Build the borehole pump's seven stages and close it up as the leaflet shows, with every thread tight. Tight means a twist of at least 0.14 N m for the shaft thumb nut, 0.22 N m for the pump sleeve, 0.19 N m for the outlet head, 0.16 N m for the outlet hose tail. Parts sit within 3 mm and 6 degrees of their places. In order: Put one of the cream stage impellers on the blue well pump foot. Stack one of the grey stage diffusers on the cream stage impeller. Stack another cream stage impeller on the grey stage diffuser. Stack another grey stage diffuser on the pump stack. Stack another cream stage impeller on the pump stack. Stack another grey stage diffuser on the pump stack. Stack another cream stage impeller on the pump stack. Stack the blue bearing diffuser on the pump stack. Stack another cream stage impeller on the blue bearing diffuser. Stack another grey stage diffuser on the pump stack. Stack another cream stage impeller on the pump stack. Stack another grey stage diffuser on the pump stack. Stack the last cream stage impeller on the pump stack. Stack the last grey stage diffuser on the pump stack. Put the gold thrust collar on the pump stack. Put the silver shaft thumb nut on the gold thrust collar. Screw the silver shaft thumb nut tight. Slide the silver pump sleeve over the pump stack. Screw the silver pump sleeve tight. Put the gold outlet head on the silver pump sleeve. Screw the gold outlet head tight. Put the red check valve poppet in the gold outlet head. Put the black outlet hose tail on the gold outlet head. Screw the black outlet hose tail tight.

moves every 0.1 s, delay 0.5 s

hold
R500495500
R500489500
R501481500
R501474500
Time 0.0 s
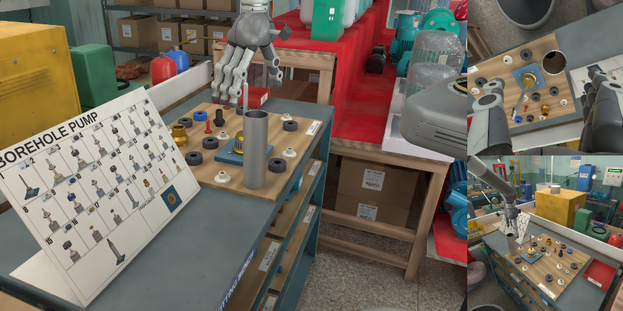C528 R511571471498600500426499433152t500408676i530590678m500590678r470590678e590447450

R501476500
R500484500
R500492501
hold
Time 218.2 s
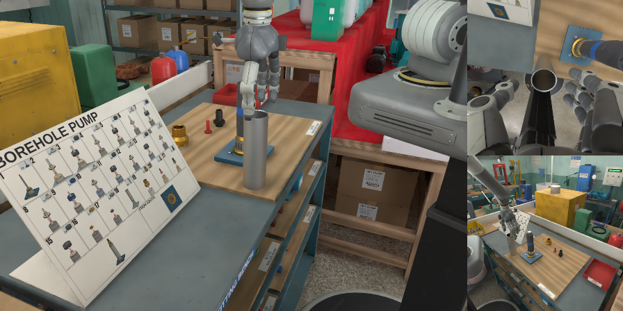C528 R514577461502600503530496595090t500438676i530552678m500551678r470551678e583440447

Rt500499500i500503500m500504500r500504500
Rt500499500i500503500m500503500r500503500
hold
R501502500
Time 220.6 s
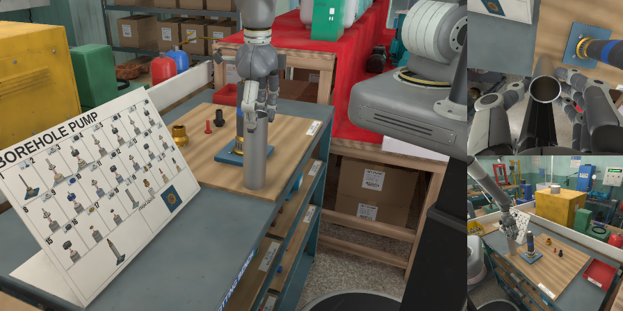C528 R514586461502600503530497595058t500459676i530526678m500540678r470526678e575443444

R500498500
R500495500
R500490500
R500485500
R500479502500499501500
R500470506500497500500
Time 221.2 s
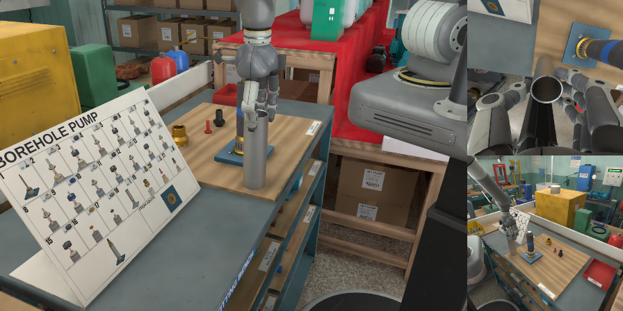C528 R514586461502600503530496595054t500464675i530526677m500540678r470527677e575443444

R499463509500488500500
R498459512500475500500
R498456514500468500500
R498454515500468499500
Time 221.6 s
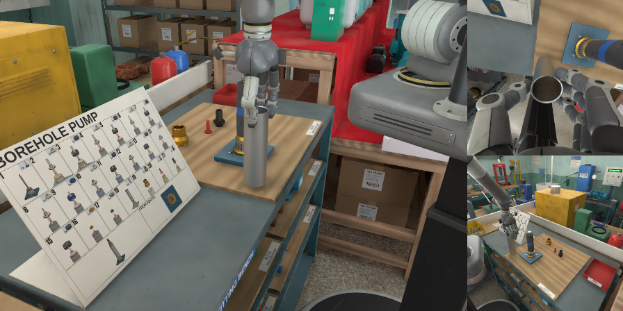C528 R514583461502600503530497595054t500464675i530526677m500540678r470527677e578442445

R498453516501469499500
R497453517501469499500
R497454518500468499500
R497455519500466499500
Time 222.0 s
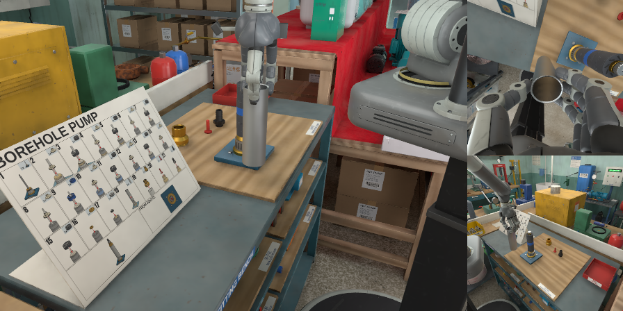C528 R514568465500600503511497599054t500464675i530526677m500540678r470527677e590439449

R496458520500466500500
R496462521500467500500
R496467523500471499500
R496473525500478499500
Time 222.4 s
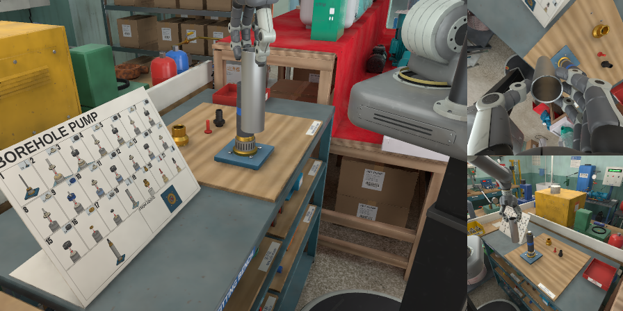C528 R513548472499600504463496593054t500464675i530526677m500540678r470527677e601437452

R495481528501481500500
R496489530501481500500
R497495528500482500500
R498499523500484500500
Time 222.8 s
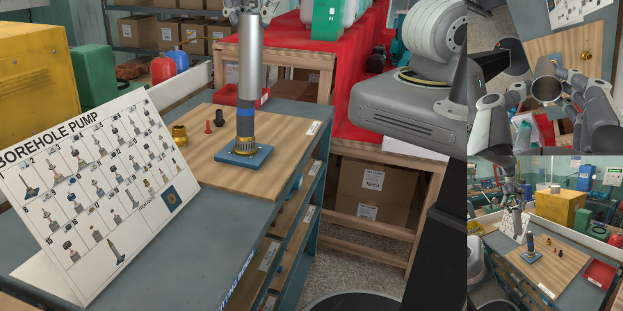C528 R511529481497600502422496562053t500464675i530526677m500540678r470527677e605437453

R499500517501489500500i500493497r500492498
R500500510
R500500505500499500500
R500499501500500500500
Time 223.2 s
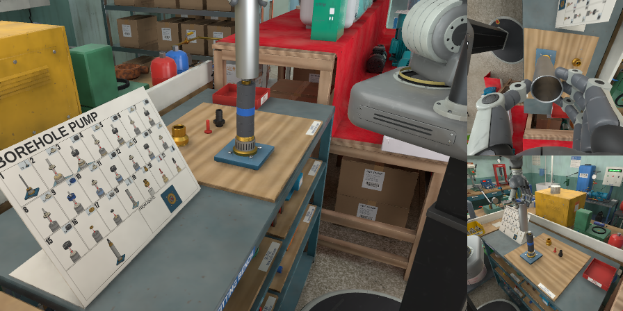C528 R509521493497600502406496534053t500464675i530526677m500540678r470527677e600438453

hold
hold
hold
R500499500
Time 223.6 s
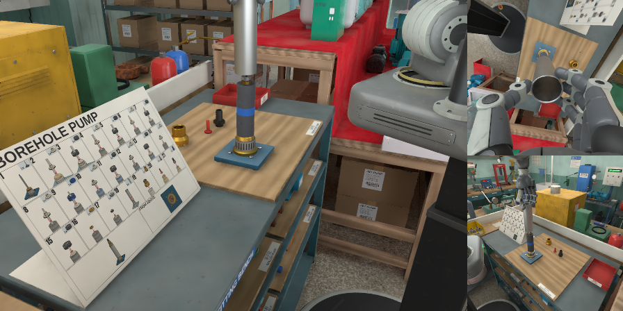C528 R508522501497600501402496518053t500464675i530526677m500540678r470527677e595438454

hold
hold
hold
hold
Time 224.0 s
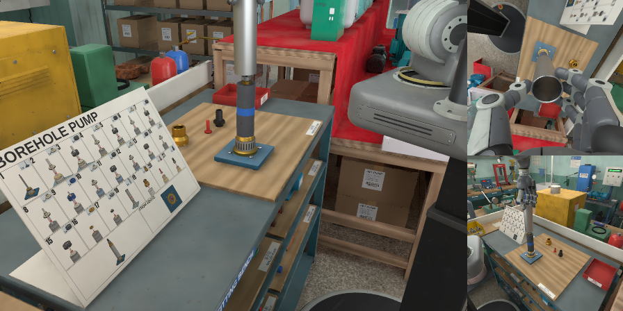C528 R508522501497600501402497518053t500464675i530526676m500540678r470527677e595438454

R503501500501500501500
R505504500501500502500
R505507500
R504510501
R501509501
